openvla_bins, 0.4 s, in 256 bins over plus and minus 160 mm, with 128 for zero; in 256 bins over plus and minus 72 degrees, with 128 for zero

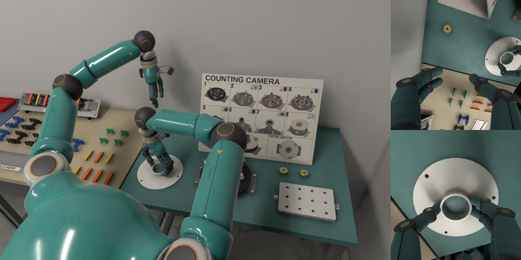R -133 138 1038, 9 75 65, 82 32 -48, 51, tips 0 -35 145, 12 32 146, -12 33 146. L -149 -121 1097, 10 76 65, -5 65 -76, 49, tips 0 34 145, 12 -32 146, -12 -33 146. Base. Camera 789, -9 -75 -65

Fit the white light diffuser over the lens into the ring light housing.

127 122 122 128 128 128 72 128 131 127 128 126 127 128 125 127 128 128 128 128 128 128 100 128 128 128 128 128 128 128 128 128 128 128 128
